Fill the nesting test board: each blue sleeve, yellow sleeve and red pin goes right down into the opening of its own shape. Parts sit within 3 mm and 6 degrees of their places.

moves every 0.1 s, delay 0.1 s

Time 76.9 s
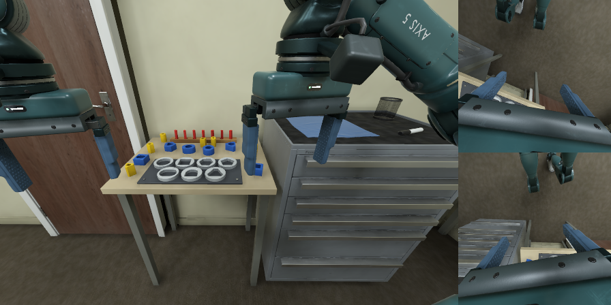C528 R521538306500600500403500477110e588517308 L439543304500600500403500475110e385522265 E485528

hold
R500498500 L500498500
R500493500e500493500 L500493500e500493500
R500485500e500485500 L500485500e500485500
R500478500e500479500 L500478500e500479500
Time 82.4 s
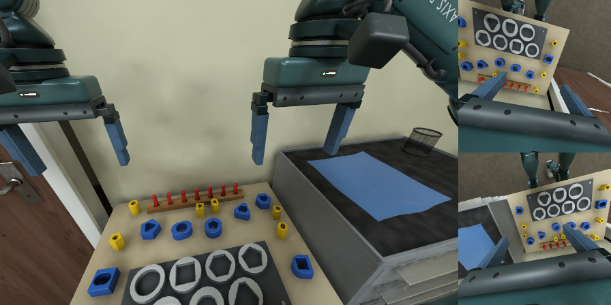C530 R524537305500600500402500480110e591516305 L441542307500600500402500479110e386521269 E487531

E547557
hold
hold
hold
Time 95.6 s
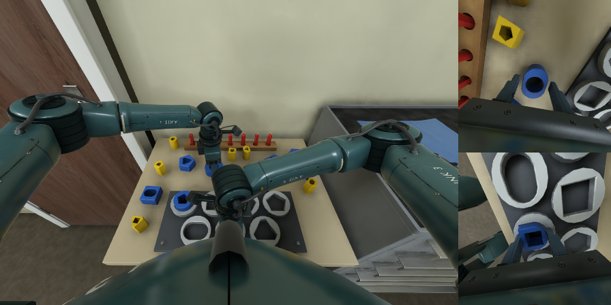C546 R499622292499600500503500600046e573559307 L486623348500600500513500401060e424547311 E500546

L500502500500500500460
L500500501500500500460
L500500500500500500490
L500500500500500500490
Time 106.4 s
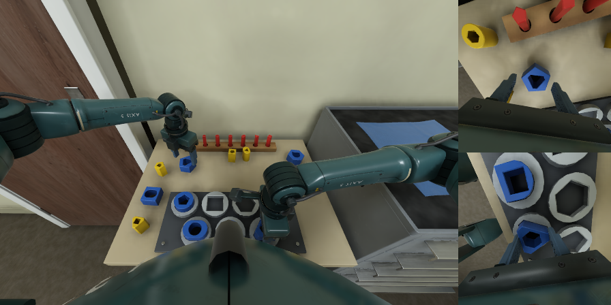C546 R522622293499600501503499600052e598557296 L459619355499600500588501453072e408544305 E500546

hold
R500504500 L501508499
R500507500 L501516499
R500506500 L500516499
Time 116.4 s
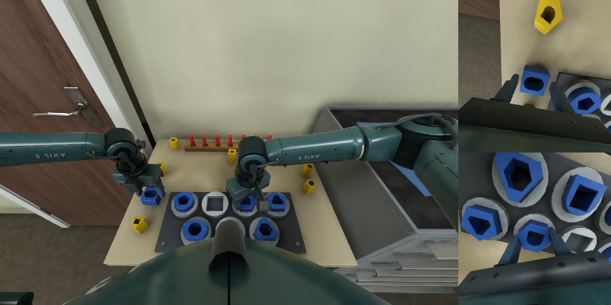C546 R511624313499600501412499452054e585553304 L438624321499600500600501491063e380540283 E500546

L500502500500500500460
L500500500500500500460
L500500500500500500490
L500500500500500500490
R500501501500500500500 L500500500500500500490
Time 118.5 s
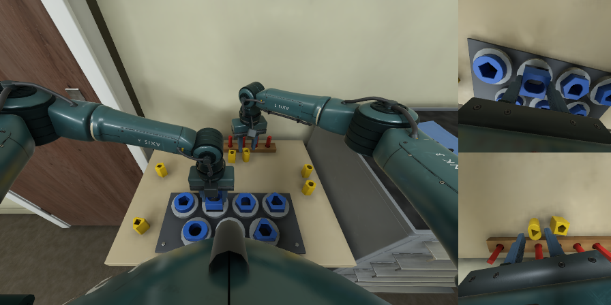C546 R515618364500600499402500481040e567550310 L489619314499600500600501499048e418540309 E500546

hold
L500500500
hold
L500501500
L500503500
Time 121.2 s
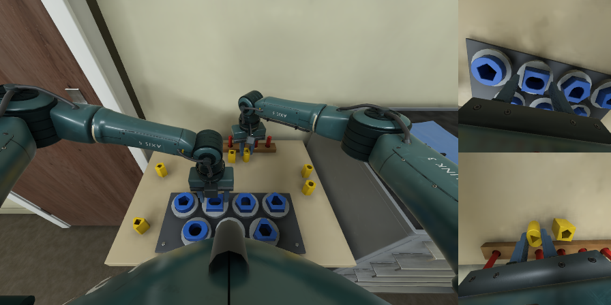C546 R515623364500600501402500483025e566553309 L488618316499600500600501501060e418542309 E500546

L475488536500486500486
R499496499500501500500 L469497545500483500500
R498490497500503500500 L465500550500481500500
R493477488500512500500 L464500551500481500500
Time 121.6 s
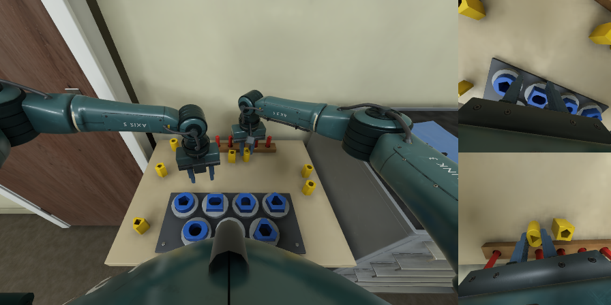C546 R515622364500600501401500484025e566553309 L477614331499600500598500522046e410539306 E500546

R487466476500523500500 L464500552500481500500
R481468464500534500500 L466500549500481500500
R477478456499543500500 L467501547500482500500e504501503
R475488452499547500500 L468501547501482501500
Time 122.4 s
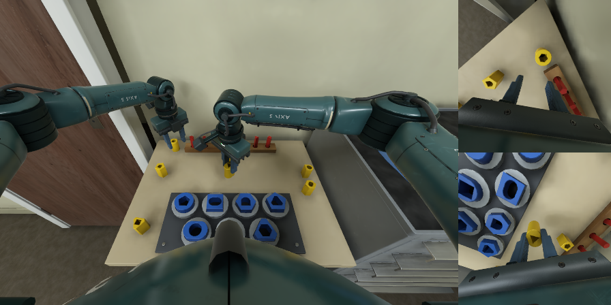C546 R498608332500600500441499581025e571547309 L448614372500600499572500569046e413543307 E500546

R477503456500544500500 L486509521500492500500
R481506464500537500500 L494509511501496501500
R488508477499524500500 L499506504501499501500
R494508488499512500500
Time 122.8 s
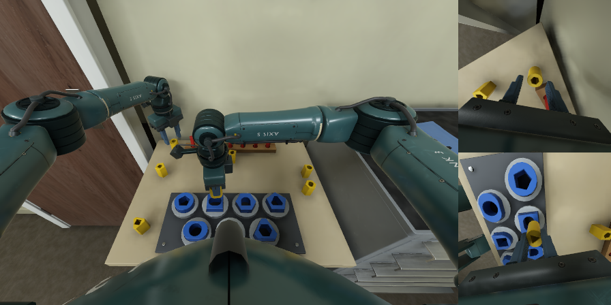C546 R488610314500600500496500600025e565549310 L443617380500600499564501577046e422547310 E500546

R498505496
R499502499500501500500
hold
hold
hold
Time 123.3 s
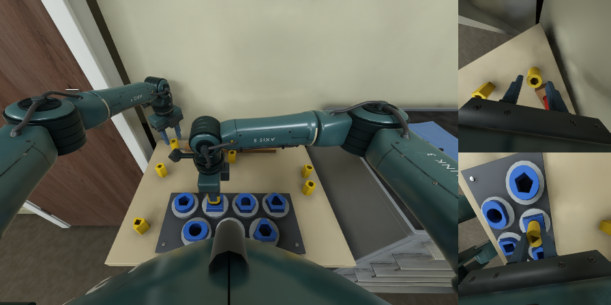C546 R487611313500600500502500600025e564551310 L443618380500600500565500576046e423547310 E500546

R501502500500499500500
R501503500500498500500
R500505500
R500505501
R500506500
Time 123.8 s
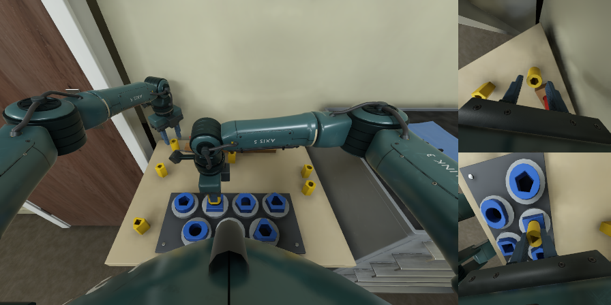C546 R487613313500600500501500600025e564551310 L443618380500600500565500576046e422547310 E500546

R500505500
hold
hold
R500508500 L500506500
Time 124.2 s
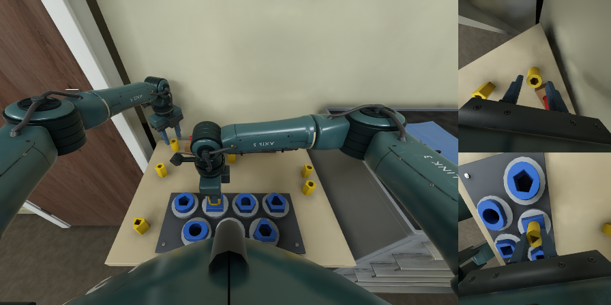C546 R487615313500600500501500600025e564552310 L443618380500600500565500576046e422547310 E500546

R500516500 L501512500
R500517500 L501513499
R500512500 L501509499501500500460
R500506500 L500504500501500500460
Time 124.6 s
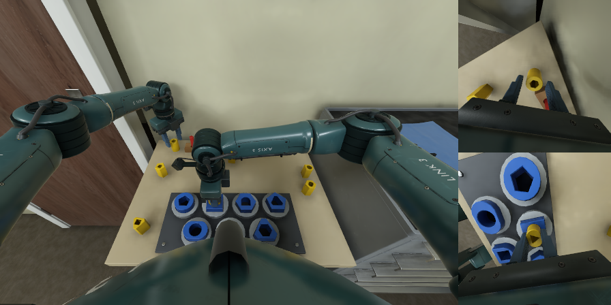C546 R487620313500600500501500600025e563555309 L443621380500600499565501576046e423549310 E500546

R500503500 L500501500500500500460
R500502500 L500500500500500500466
R500502500500500500515
R500502500500500500512
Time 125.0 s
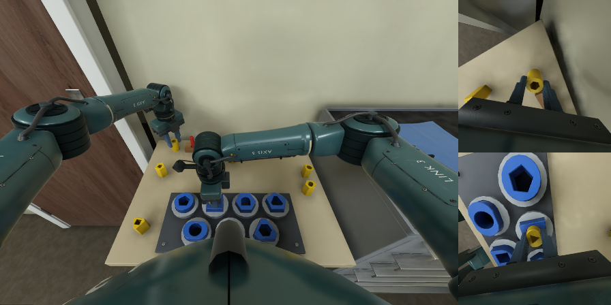C546 R487621313499600500501500600025e563555309 L443622380500600500565500576032e423550310 E500546

hold
hold
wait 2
R500501500 L500499500
R500496500 L501494497500501500500
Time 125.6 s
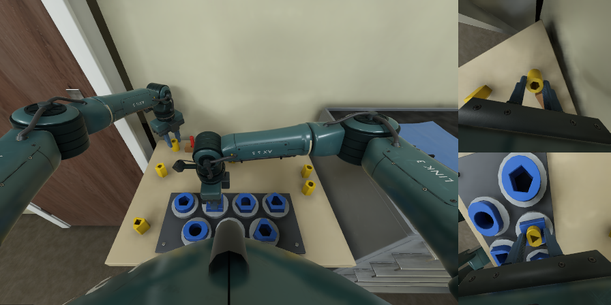C546 R487621313499600500501500600037e563555309 L443622380500600500564500576032e423550310 E500546

R502490500 L503487492500503500500
R507485501500503500500 L508475480500506500500
R513485502500506500500 L513466468499509500500
R526489504500511500500 L517469456499513500500
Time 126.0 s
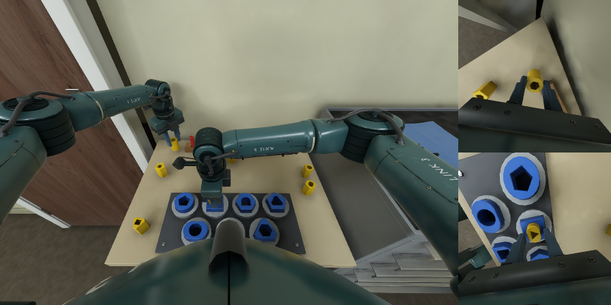C546 R489617313499600500502500600037e565554309 L445617376499600501568500573032e416545308 E500546

R541496507500516500507 L521479446499516500500
R553500510500521500500 L523490440499517500500
R558500510500523500500 L524496438499517499500e478489486
R559500510500524500500 L523500439499518499500
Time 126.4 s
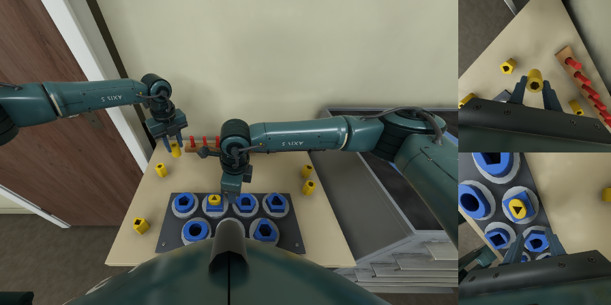C546 R504615316499600500524500597044e580552306 L453607355499600501582500557032e402537302 E500546

R559500510500524499500 L524500439499518500500
R560501511499524499500 L524500438499518500500
R560501511499524500500 L524500439499517500500
R559500511500524500500 L524501440499517500500
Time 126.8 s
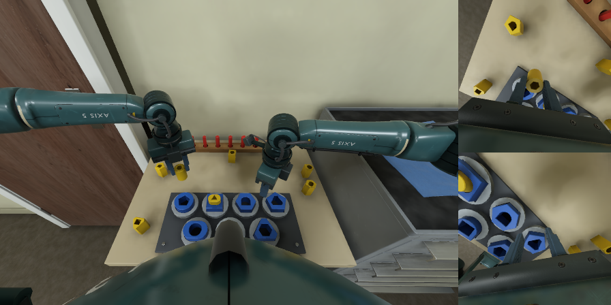C546 R530614321500600500557500582044e602551295 L463607329500600501594500534032e397534298 E500546

R559500511501524499500 L524501439499518500500e511497507
R553502510500522499500 L522502444499517500500
R546504509500519500500 L519504451499514500500
R533507506500513500500 L514507464499510500500
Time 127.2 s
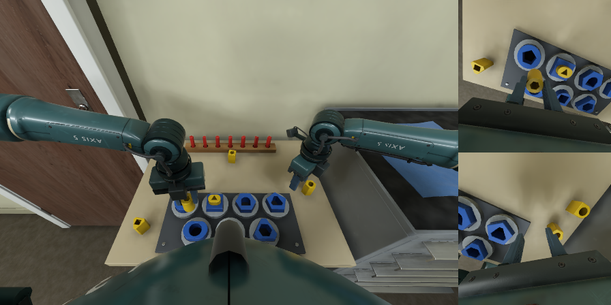C546 R552615325500600501579500561044e617549281 L471607307499600501599500512032e400534301 E500546

R519509503500507499500 L508509479499506500500
R507507501500503499500 L503508491
R502503501
hold
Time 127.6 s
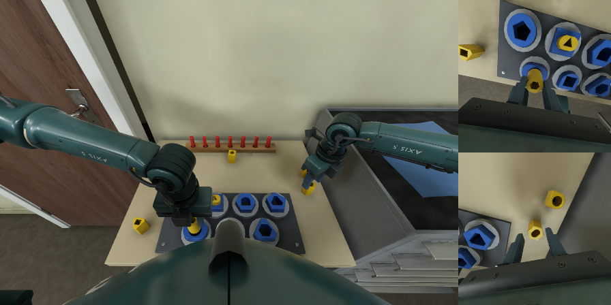C546 R564618327500600500588500547044e620550276 L476611293499600500600501499032e405536304 E500546

hold
hold
L500501500
L500502500500500499500
L500504500
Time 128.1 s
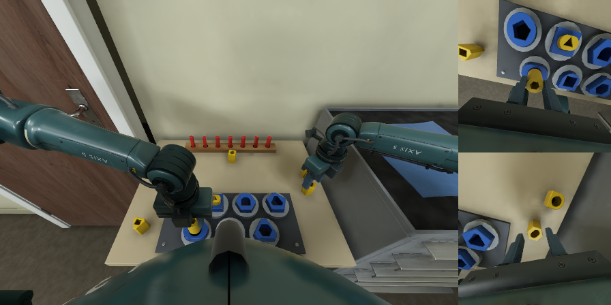C546 R565619327500600500588500547044e620550276 L476611293499600500600501499032e405537304 E500546

L500505500
L501506500
L501506500
L500504500
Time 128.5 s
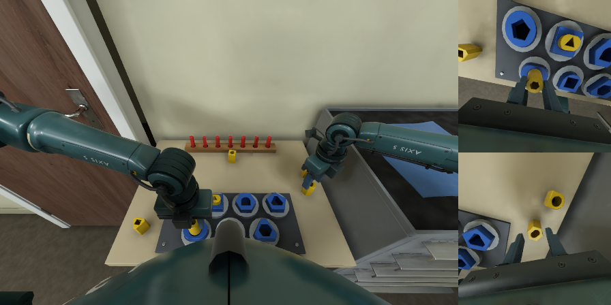C546 R565618327500600500588500547044e620550276 L476613293500600500600500499032e405538304 E500546

hold
hold
R500507500 L500508500
R500513500500500501500 L500515500
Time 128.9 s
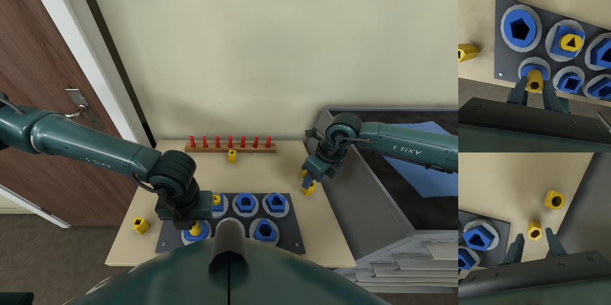C546 R565618327500600500588500547044e620550276 L476614293500600500600500499032e405539304 E500546

R500513499 L500516500
R501508500500500500460 L500512500e504503502
R501504500501500500460e500498501 L500507500e502501500
R500501500501500500460e500498500
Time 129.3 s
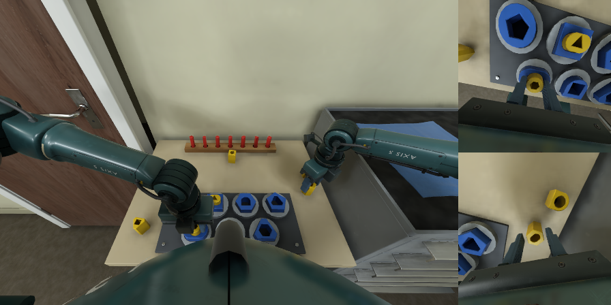C546 R565623327500600500588500547043e620551276 L476620293500600500600500499032e406541304 E500546

R500499500500500500466e500498500
hold
hold
L500500500500500500515
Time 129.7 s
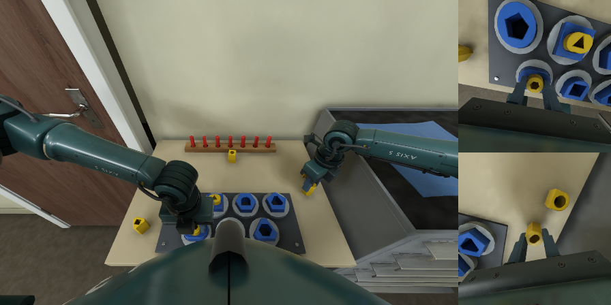C546 R565623327500600500588500547030e620551276 L476620293500600500600500499032e406542304 E500546

L500500500500500500512
hold
hold
hold
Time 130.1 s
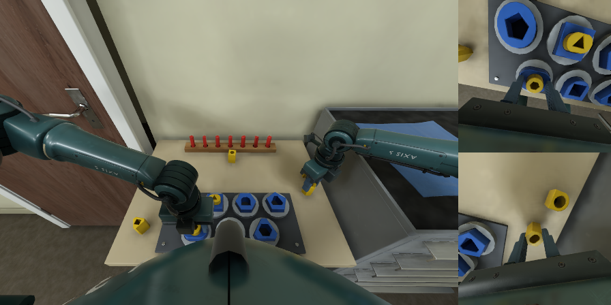C546 R565623327500600500588500547030e620551276 L476620293500600500600500499044e406542304 E500546

hold
R499499500 L500499500
R498496499500501500500 L500493500
R495490496500504500500 L499487500
R487478489500510500500 L495484501500499500500
R477468480500516500500 L488485501500497500500
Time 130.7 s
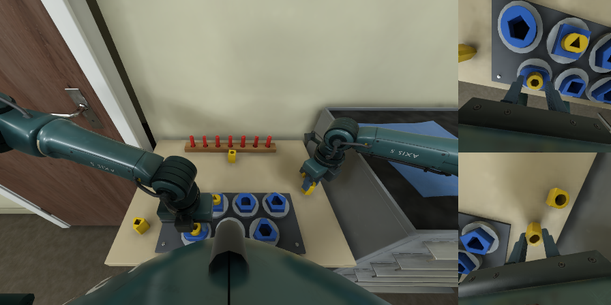C546 R563620325500600501590500543030e620550276 L476617293500600500600500500044e405540304 E500546

R466468472500523500500 L472491503500493500500
R460477466500528500500 L456497505500488500500
R456487464499530500500 L445500507500485500500e449497455
R456496463499531500500 L441501507500484501500e449498447
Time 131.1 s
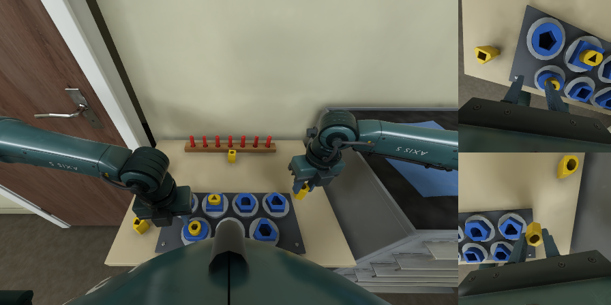C546 R548608313500600502600500509030e618548279 L462613295500600500599500513044e393538296 E500546

R456500463499532500500 L444503507500485501500e457502446
R457501464500531500500 L452505505500487501500e467502452
R463503470500527500500 L469508503501492501500
R471507475500522500500 L484509502500496501500
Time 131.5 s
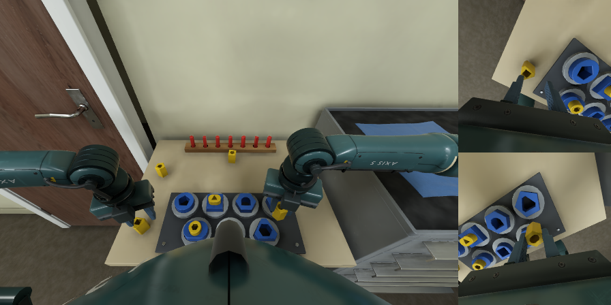C546 R530608298500600501594501465030e608551291 L440615298500600500594500533044e374538274 E500546

R481508484500514500500 L494506501500498501500
R490508491500508500500 L498502501
R496505497
hold
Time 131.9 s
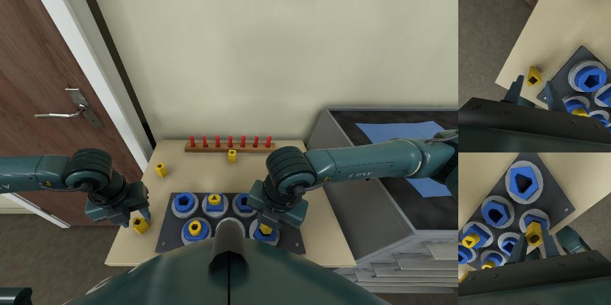C546 R522611292500600501585501448030e598556297 L437617298499600500594500535044e372539270 E500546

hold
hold
R501501501
R501502501500500501500
R501504500
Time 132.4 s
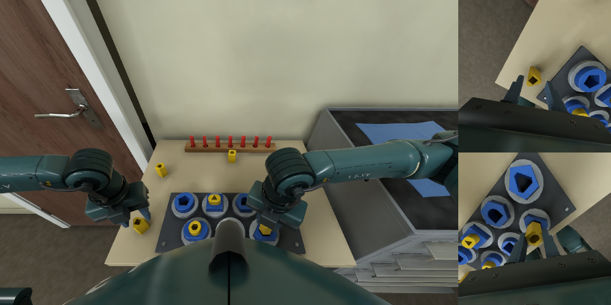C546 R522612292500600501585501448030e598556297 L437617298499600500594501535044e372539270 E500546

R500505500
R500505500
R500505500
R500504500
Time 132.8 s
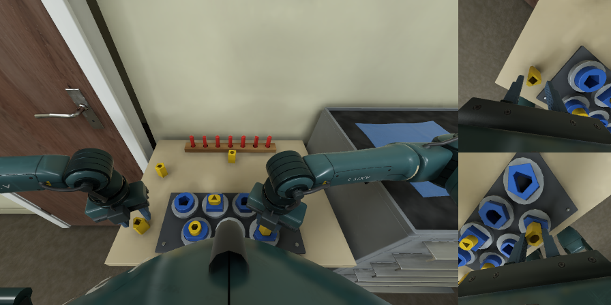C546 R522614292499600501585502448030e599558296 L437617298499600500594501535044e372539270 E500546

R500503500
Re499497501
hold
R500499500
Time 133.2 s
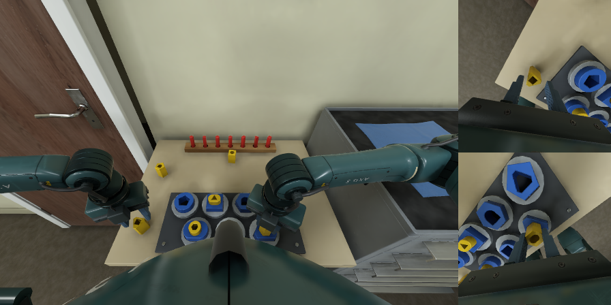C546 R522615292499600501585502448030e599558296 L437617298499600500594501535044e372539270 E500546

hold
R500504500 L500504500
R500512500 L500511500
R500516500 L500514500
R500513500 L500511499499500499500
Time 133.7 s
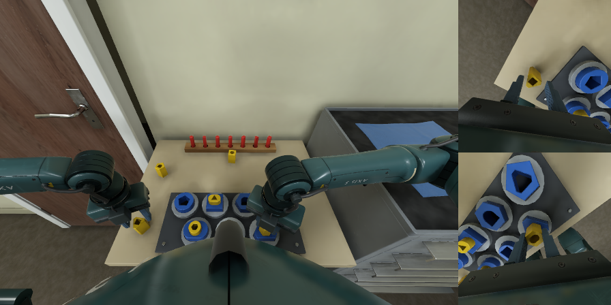C546 R522617292499600501585501448030e599559296 L437619298499600500594500535044e372540271 E500546

R500509500 L500506500500500499460
L500502500500500500460
L500500500500500500460
L500500500500500500467
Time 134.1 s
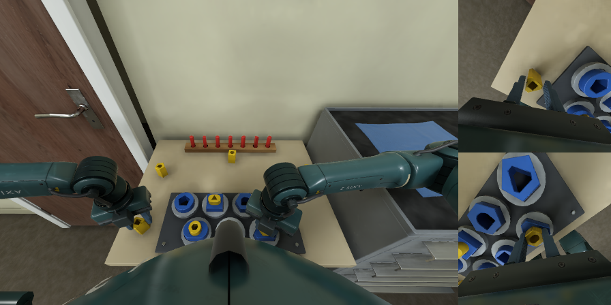C546 R522621292499600501585501448030e599561295 L438622298500600500594500535033e373541271 E500546

hold
hold
R500502500500500500514
R500502500500500500511
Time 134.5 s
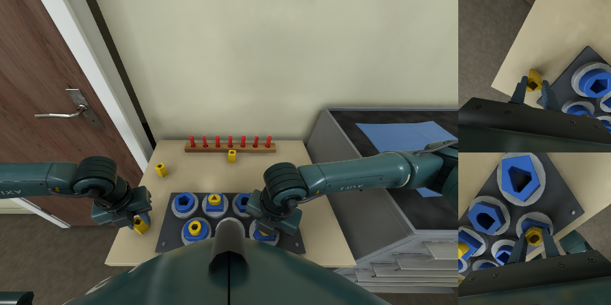C546 R522621292499600501585501448030e599561295 L437622298500600500594500535029e373541271 E500546

hold
hold
hold
hold
